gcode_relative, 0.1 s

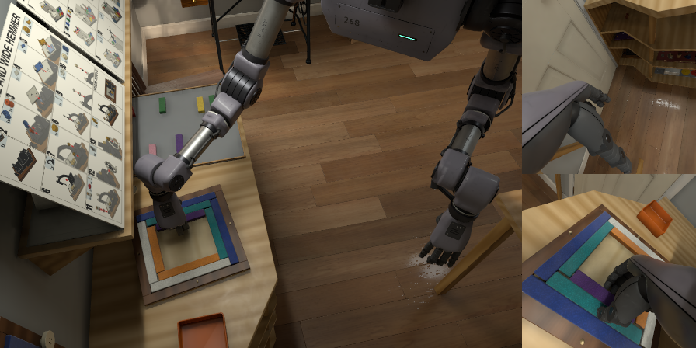R 467 -370 833, -24 -26 -93, 59 72 -36, 33, tips 15 23 125, 23 72 125, 5 71 126, -11 40 66, -27 38 59. L 223 299 915, -39 0 -92, -92 -1 39, 96, tips 15 12 123, 26 -105 124, 5 -106 125, -16 -106 122, -40 -102 103. Base. Camera 835 141 1881, -49 -29 -82, -48 87 -3

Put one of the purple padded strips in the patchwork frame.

T1 G91 G1 X1.5 Y1.9 Z-0.2 A0.0 B0.0 C0.0 S33.0
T1 M100 (index) 0.3 -1.2 0.0
